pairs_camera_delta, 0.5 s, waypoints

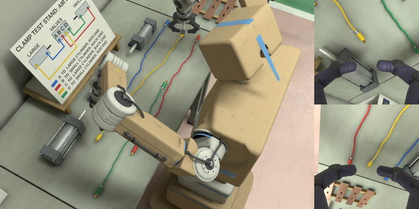R 118 -321 1472, 7 33 94, -99 -10 11, 30, tips 0 -24 130, 0 23 131. L -219 64 1244, -18 63 76, 40 75 -52, 30, tips 0 23 130, 0 -23 130. Base. Camera 1254, 1 -51 -86

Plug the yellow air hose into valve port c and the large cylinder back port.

R: position x=+6 y=-51 z=+142 rotation rx=+8.5 ry=+11.7 rz=+20.3 thumb thumb_x=+0 thumb_y=+0 thumb_z=+0 index index_x=+0 index_y=+0 index_z=+0 | L: position x=-13 y=+49 z=+77 rotation rx=-1.3 ry=-24.1 rz=-23.5 thumb thumb_x=+0 thumb_y=+0 thumb_z=+0 index index_x=+0 index_y=-1 index_z=+1 | base forward=+0 left=+0 turn_left=+0.0
